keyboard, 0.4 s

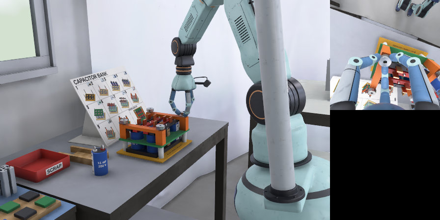R 65 359 1291, -1 100 0, -67 -1 -75, 23, tips 0 -19 146, 17 10 146, -17 9 146. Base. Camera 493, -1 26 97, 100 2 0

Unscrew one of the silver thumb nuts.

> a1 q50 x13 thumb 0 -22 11 index 25 17 16 middle -27 13 17
